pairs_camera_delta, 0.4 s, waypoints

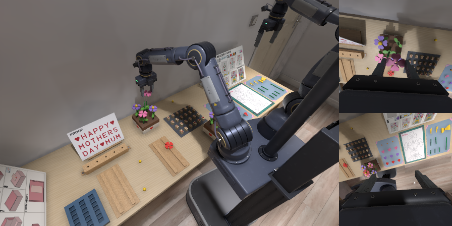R 521 -386 953, -4 69 72, 89 -30 34, 110. L -130 -119 1016, -4 69 72, 77 -44 47, 52. Base. Camera 924, 4 -69 -73

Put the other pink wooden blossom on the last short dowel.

R: position x=+0 y=+0 z=+0 | L: position x=-21 y=-7 z=+49 rotation rx=+0.3 ry=+0.5 rz=+0.5 grip=-6 | base forward=+0 left=+0 turn_left=+0.0
